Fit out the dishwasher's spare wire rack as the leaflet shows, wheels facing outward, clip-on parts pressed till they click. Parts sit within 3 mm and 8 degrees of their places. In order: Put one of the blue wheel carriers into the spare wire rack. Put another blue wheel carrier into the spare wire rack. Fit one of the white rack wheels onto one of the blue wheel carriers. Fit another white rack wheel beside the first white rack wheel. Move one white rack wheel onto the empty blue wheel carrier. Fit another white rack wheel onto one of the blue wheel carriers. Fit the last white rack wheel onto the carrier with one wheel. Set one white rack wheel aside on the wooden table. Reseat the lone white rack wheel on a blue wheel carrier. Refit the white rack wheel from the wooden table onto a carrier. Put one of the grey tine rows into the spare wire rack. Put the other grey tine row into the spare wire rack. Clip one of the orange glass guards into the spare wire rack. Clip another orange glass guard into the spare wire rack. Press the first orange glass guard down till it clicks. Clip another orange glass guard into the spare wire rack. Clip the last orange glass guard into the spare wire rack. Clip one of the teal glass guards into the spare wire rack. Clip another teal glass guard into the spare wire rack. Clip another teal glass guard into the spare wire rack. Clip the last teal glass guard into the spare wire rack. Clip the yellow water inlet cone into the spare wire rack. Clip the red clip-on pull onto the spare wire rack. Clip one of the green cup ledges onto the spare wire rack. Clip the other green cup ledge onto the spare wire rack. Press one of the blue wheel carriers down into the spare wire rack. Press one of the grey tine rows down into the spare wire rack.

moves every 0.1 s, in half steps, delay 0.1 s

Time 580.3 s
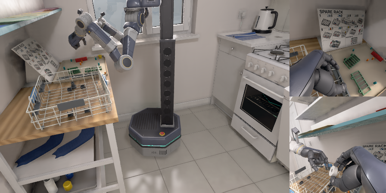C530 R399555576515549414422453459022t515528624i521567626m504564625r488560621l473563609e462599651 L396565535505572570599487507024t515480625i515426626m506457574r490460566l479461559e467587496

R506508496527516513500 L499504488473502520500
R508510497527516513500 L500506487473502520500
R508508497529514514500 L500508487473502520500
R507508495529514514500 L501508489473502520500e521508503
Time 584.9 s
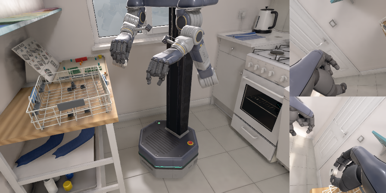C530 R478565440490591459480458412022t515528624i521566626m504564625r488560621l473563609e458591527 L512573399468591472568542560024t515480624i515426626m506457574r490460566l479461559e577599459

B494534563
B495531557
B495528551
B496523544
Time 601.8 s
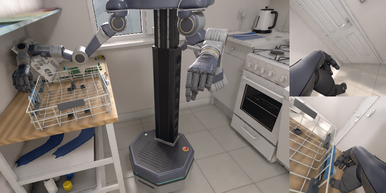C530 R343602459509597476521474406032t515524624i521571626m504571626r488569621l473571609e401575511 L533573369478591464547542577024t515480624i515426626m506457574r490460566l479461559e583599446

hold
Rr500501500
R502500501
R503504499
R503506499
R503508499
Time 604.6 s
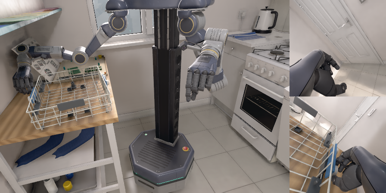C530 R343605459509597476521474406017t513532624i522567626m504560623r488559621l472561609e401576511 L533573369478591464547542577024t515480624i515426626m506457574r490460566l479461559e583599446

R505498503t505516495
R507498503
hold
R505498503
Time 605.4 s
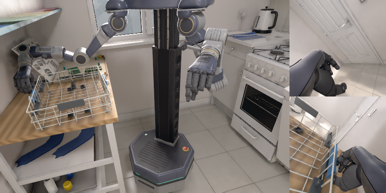C530 R344604459509597476520474406017t514531624i522567626m504559623r488559621l472561609e402577512 L533573369478591464547542578024t515480624i515426626m506457574r490460566l479461559e583599446

R508498502
Rt506516495i498484496
hold
hold
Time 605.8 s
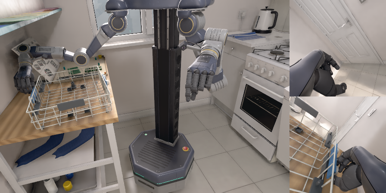C530 R344604459509597476520474405017t514531624i521567626m504559623r488559621l472561609e403577512 L533573369478591464547542577024t515480624i515426626m506457574r490460566l479461559e583599446

R508498502
R509498504
R509498504
R510498503
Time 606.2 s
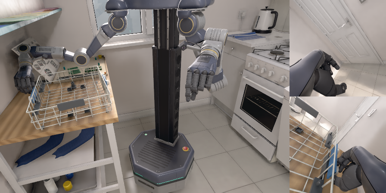C530 R344604459509597476520474406017t514531624i520568626m504559623r488559621l472561609e403578512 L533573369478591464547542577024t515480624i515426626m506457574r490460566l479461559e583599446

R512498503
R512500503
R512500503
hold
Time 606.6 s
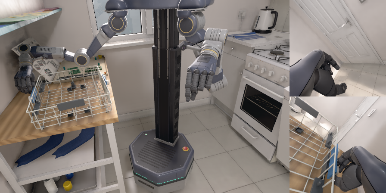C530 R344604459509597476520474406017t513532624i520568626m504559623r488559621l472561609e403578512 L533573369478591464547542577024t515480624i515426626m506457574r490460566l479461559e583599446

hold
R508498502
R504498500
R503498499
R501500498
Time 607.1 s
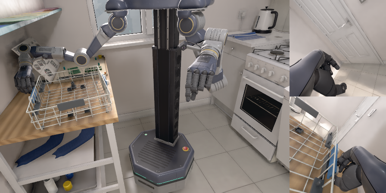C530 R344604459509597476520474406017t513531624i520568626m504559623r488559621l472561609e403578512 L533573369478591464547542577024t515480624i515426626m506457574r490460566l479461559e582599446

hold
hold
hold
R502498501
R500498500
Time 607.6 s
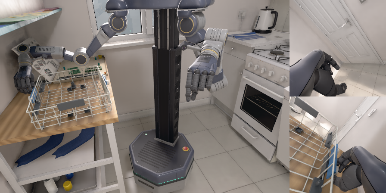C530 R344605459509597476521474406017t514531624i520567626m504559623r488559621l472561609e402577511 L533573369478591464547542577024t515480624i515426626m506457574r490460566l479461559e583599446

R498498499
R498498499
R498498499
R498498499t502515495i500483495
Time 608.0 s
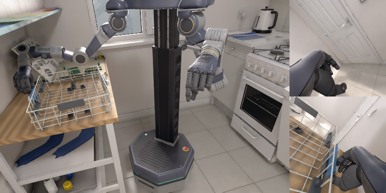C530 R343605459509597476521474406017t516531624i520567626m504559623r488559621l472561609e402576511 L533573369478591464547542577024t515480624i515426626m506457574r490460566l479461559e583599446

hold
hold
hold
R500498500
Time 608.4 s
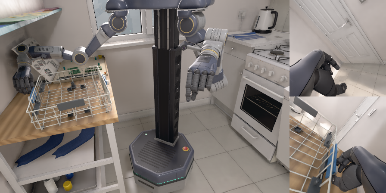C530 R343605458509597476521474406017t515531624i521567626m504559623r488559621l472561609e401576511 L533573369478591464547542578024t515480624i515426626m506457574r490460566l479461559e583599446

R497498501
R497496501
R498498499
hold
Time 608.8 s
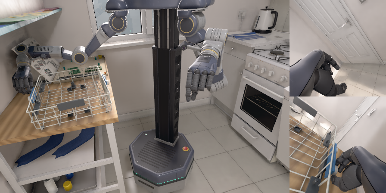C530 R342604458509597476521474406017t515531624i522567626m504559623r488559621l472561609e401575511 L533573369478591464547542577024t515480624i515426626m506457574r490460566l479461559e583599446

hold
hold
R507498503
R511498505
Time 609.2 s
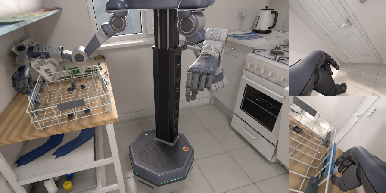C530 R342604458509597476521474406017t515531624i522567626m504559623r488559621l472561609e401574511 L533573369478591464547542577024t515480624i515426626m506457574r490460566l479461559e583599446

R511498505
R512498503
hold
Rt502511497i499487496
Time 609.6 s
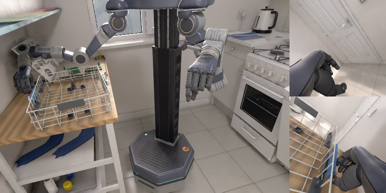C530 R344604459509597476521474406017t515531624i522567626m504559623r488559621l472561609e402577511 L533573369478591464547542577024t515480624i515426626m506457574r490460566l479461559e583599446

R502500501t501504499i500496499
Rt501499500i500501500m500501500r500501500l500501500
Rt501498500i500502500m500502500r500503500l500503500
R502498501t501497500i500503500m500504500r500504500l500504500
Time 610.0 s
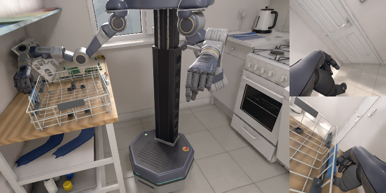C530 R344605459509597476521474406019t514530624i522568626m504560623r488559621l472561609e402577511 L533573369478591464547542577024t515480624i515426626m506457574r490460566l479461559e583599446

Rt501496500i500504500m500505500r500505500l500505500
Rt500495500m500507501r500510500l500509500
Ri500501499m500507501l500508500
Rm500505501
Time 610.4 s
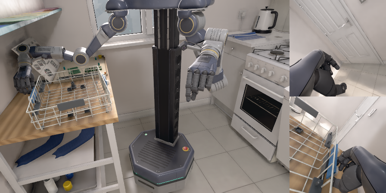C530 R344605459509597476521474406028t515525624i522572626m504565624r488566621l472568609e402577511 L533573369478591464547542577024t515480624i515426626m506457574r490460566l479461559e583599446

Ri500499499m500503501
hold
hold
R500498500
R496498498
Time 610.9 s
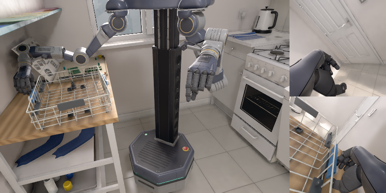C530 R344605459509597476521474406033t515523624i522571625m504571625r488571621l472573609e402577511 L533573369478591464547542577024t515480624i515426626m506457574r490460566l479461559e583599446

R490498497
R488498497
R489498495
R493498497
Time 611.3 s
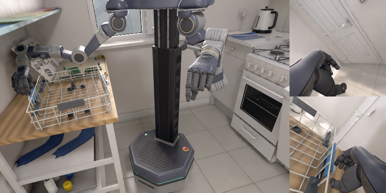C530 R341605458509597476521474406033t515523624i522571625m504571625r488571621l472573609e400574511 L533573369478591464547542577024t515480624i515426626m506457574r490460566l479461559e583599446

hold
hold
R502498501t500503500i499497500m500496500r500496500l500496500
Rt500511500i499489500m500488500r500488500l500488500
Rt500511500m500488500r500488500l500488500
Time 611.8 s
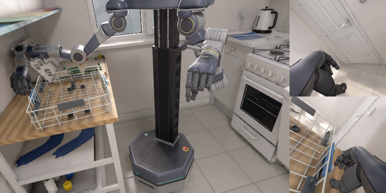C530 R340605457509597476521474406031t515524624i521571625m504570625r488570621l472572609e400573510 L533573369478591464547542577024t515480624i515426626m506457574r490460566l479461559e583599446

Rt500510500i500490500m500495500r500495500l501495500
Rt500503500i500496500m500496500r500497500l501497500
Rt500502500i500497500m500498500r500498500
Rt500503499i500498499m500497499l500498500
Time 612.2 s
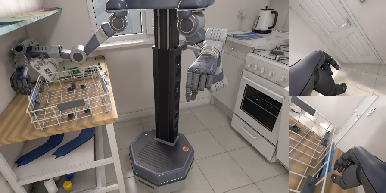C530 R340605457509597476521474406009t515535624i521559625m504560625r488560622l473562609e400573510 L533573369478591464547542577024t515480624i515426626m506457574r490460566l479461559e583599446

Rt500501500i500499500m500499500
Rt501506498i500497499m500498499
Rt501512496i500494498m500497499
Rt500502500i500499500m500499500
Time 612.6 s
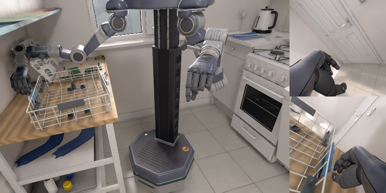C530 R340605457509597476521474406001t515539623i521556624m504556625r488558622l473560609e400573510 L533573369478591464547542577024t515480624i515426626m506457574r490460566l479461559e583599446

Rt500504499i500498500m500499500
Rt499493502i500503501m500502501
hold
hold
R503498504502514496500t500498501m500501500
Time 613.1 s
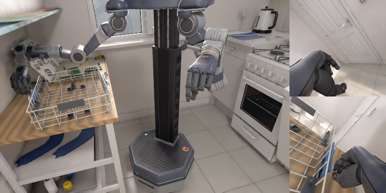C530 R340605457509597476521474406003t515538623i521557625m504556625r488558622l473560609e400573510 L533573369478591464547542577024t515480624i515426626m506457574r490460566l479461559e583599446

R505498504503526495500
R506500505502530492500
R505500504502528492500
R504500502502518496500
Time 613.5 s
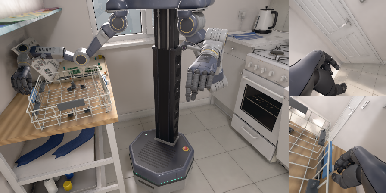C530 R341605458509597476505475403006t515536624i521557625m504557625r488558622l473560609e403578511 L533573369478591464547542578024t515480624i515426626m506457574r490460566l479461559e583599446

hold
hold
R502498501500500500500
hold
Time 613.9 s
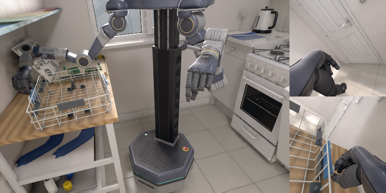C530 R341605458509597476497476403006t515536624i521557625m504557625r488558622l473560609e405581511 L533573369478591464547542578024t515480624i515426626m506457574r490460566l479461559e583599446

hold
R504498502
R505500503
R507500503
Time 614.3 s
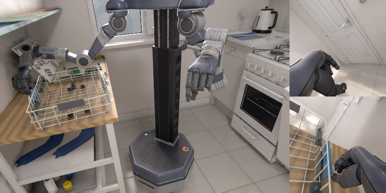C530 R341605458509597476497476403006t515536624i521557625m504557625r488558622l473560609e405581511 L533573369478591464547542577024t515480624i515426626m506457574r490460566l479461559e583599446

R507498503
R507498503t501500500
R507498503
Rt503499500
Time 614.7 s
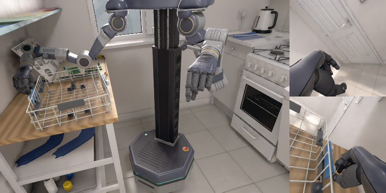C530 R342605459509597476497476403005t513537624i521558625m504557625r488558622l473560609e406582512 L533573369478591464547542578024t515480624i515426626m506457574r490460566l479461559e583599446

R507498503
hold
Rt504499501
Rt505498501i501499500
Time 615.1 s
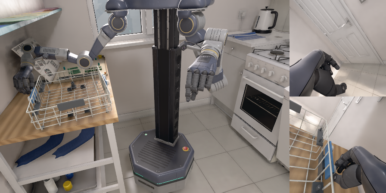C530 R342605459509597476496476403005t513537624i521558626m504557625r488558622l473560609e407582512 L533573369478591464547542577024t515480624i515426626m506457574r490460566l479461559e583599446

Ri501498500
hold
Rt505498501i500498500
Rt504499500r500499500l500499500
R507498499t503500500i499497499m500499500
R505500498t504500500
R507500499t504500501
R511498501
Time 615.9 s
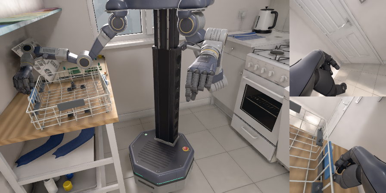C530 R342605459509597476496476403004t514537624i521557625m504556625r488557622l472559609e406582512 L533573369478591464547542577024t515480624i515426626m506457574r490460566l479461559e583599446

Rt505500501
R512500503
Rt506501500i501498500
Rt507501500
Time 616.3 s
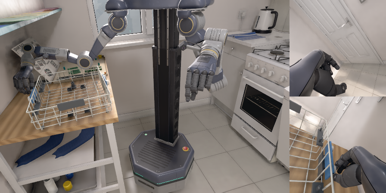C530 R342605459508597476496476403004t513537625i520557626m504556625r488557622l472559609e407583512 L533573369478591464547542577024t515480624i515426626m506457574r490460566l479461559e582599446

R513498502t507500500
Rt507500500i500496499
Rt508500500
hold
Rt508500500i500497498
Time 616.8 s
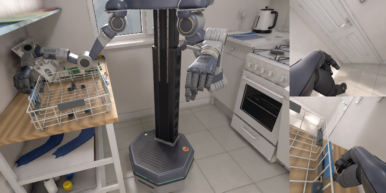C530 R342605459508597476496476403004t513537624i521557626m504556625r488557622l472559609e407583512 L533573369478591464547542577024t515480624i515426626m506457574r490460566l479461559e583599446

hold
Rt509500500i500497498 L503500504
L490502515501504498500
L475502530504506497500
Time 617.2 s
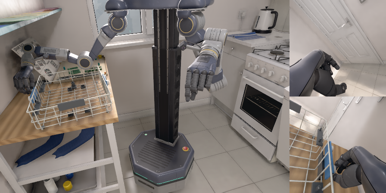C530 R342605459508597476496476403004t514537624i521557625m504556625r488557622l472559609e407583512 L532573370478591464547542577024t515480624i515426626m506457574r490460566l479461559e582599446

Rt509501500 L457504548504510495500
L442506561505514494500
Rt509501500i500497500 L435508566505516494500
L436508569505516494500e494496475
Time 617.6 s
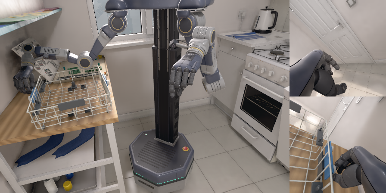C530 R343605459508597476496476403004t514537624i521556625m504556625r488557622l472559609e407583512 L521574381479593469556537574024t515480624i515426626m506457574r490460566l479461559e580600445

Rt509501500 L436510569508514493500e497492465
L437510565508514493500t500499500e490488457
L436508564505516494500e482486449
Rt510501500 L437508567505516494500i500502500
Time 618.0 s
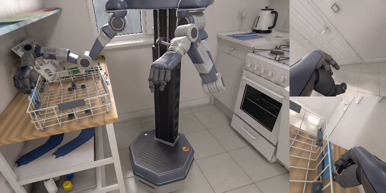C530 R343605459508597476496476403004t514537624i521556626m504556625r488557622l472559609e407583512 L506577395482595476565530569024t515480624i515426626m506457574r490460566l479461559e578599439

L436510569506516492500i500501500
L436510569508516493500
L437510567507514495500
L437510565507514495500
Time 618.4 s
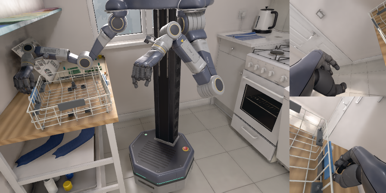C530 R342605459508597476496476403004t515537624i521556626m504556625r488557622l472559609e407583512 L491579410485597482575523562023t515479624i516427626m506457574r490460566l479461559e570595425

Ri499497499 L438510570505516494500e425474448
L438508570506516492500i500501500e417472456
L438506570508516493500t500499500e410474470
L438504570507516495500e409476481
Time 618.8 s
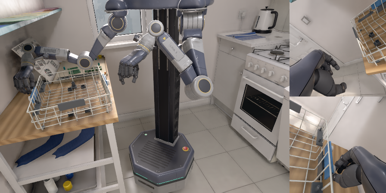C530 R342605459508597476496476403004t515537624i520556625m504556625r488557622l472559609e407583512 L477581425489599488582516554023t515479624i516428626m506457574r490460566l479461559e553590414

Ri500498499 L439504571505516494500e413476491
L440506569505516494500i500501500e417478502
L437508565507514495500e425480508
L435510566507514495500
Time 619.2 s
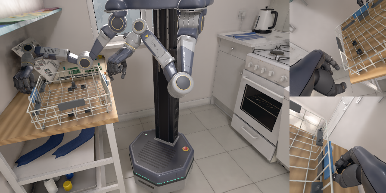C530 R342605459508597476497476403003t515537624i520555625m504556625r488557622l472559609e407583512 L463583440494600493589509545022t516479624i516428626m506457574r490460566l479461559e534585412

Ri501498499 L435510566507516495500i499500500
Rt510501499i501499499 L439512566507516495500
L450524558504512495500
L461536544504510497500
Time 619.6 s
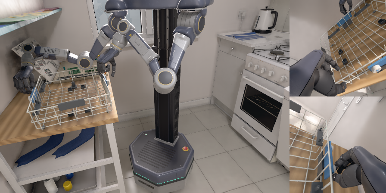C530 R342605459508597476497476403003t515537624i521556625m504556625r488557622l472559609e407583512 L448586455499600499594501535021t516479624i515428626m506457574r490460566l479461559e518581417

Rt506501500i499500500r500497500l500497500 L482544524
Rt502506498i499497499m500499499r500495500l500495500 L499542506502502501500e521518503
Rt502513496i499494498m500497499 L506526501e519510498
Rt503517494i500491497m500496498 Le508504497
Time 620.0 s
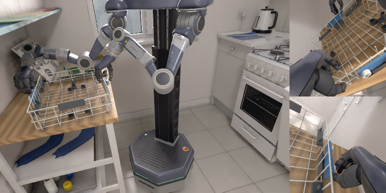C530 R343605459509597476497476403002t513539623i521556625m504556625r488554622l472555609e407583512 L444595459501600500595499532021t516479624i515428626m506457574r490460566l479461559e517583420

Rt504516494 L504500500
Rt503506498i500494498m500498499r500499500l500499500
Rt502499501i500497499m500499500
Rt502498501
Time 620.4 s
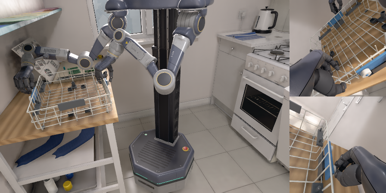C530 R343605459509597476496476403000t514547621i521555625m504555624r488552622l472554609e407583512 L444595459500600500595500532021t516479624i515428626m506457574r490460566l479461559e518583420

Rt502498501i500498499 L506498501
Rt502496501 L507498499
Rt502495502i500499500m500500501
hold
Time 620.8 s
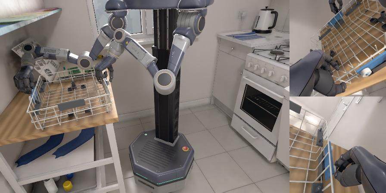C530 R343605459509597476496476403000t513545622i521556625m504555624r488551622l472553609e407583512 L445595459500600500595500532021t516479624i515428626m506457574r490460566l479461559e519583420

hold
Rr500499500l500499500
L504504502t499495500i500506500
Rt502496502 L503518504
L505532504t500495500i500507500
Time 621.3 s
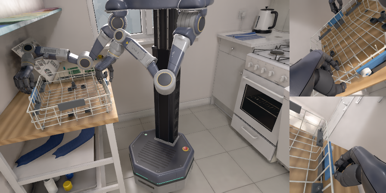C530 R343605459509597476496476403000t513544622i521556625m504555626r488551622l472553609e407583512 L445596459500600500595500532020t515478624i515429626m506457574r490460566l479461559e519584420

Rt502495502 L504534502t500496500
L504532500i500505499
L504526500t500499500i500501499
L504522502t500499500
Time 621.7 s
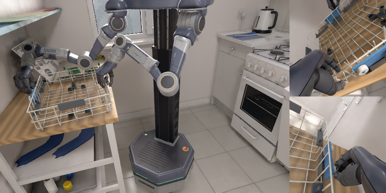C530 R343605459509597476496476403000t513544623i521556625m504555626r488550622l472552609e407583512 L445603459500600500595500532011t515472624i515436626m506457574r490460566l479461559e523587421

Ri500500501 L504518502i500498500
L505516503
L507518503
Rt502497501i500498499m500498499r500498500l500498500 L506518505m500500505
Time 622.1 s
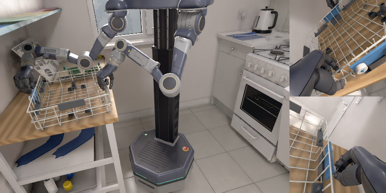C530 R343604459509597476496476403000t513543623i521556626m504555626r488550622l472552609e407583512 L444606459499600500595501532010t515471624i515436625m506456571r490460566l479461559e525589422

Rm500498500 L508518506
Lm500501507
Lm500501508
hold
